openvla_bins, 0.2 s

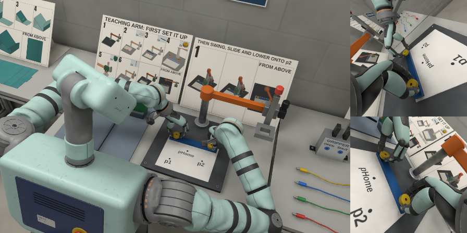R 138 107 1177, -6 71 70, -12 -70 71, 19, tips 9 23 104, 18 55 106, 4 54 105. L 8 70 1202, -6 71 70, -100 -9 1, 19, tips 15 -21 104, 18 -53 105, 3 -53 105. Base. Camera 1753, 6 -71 -70

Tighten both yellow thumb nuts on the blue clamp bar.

128 127 127 129 116 116 16 120 114 133 129 139 132 128 133 129 128 127 127 129 116 116 19 130 141 132 128 118 132 128 123 130 128 128 128
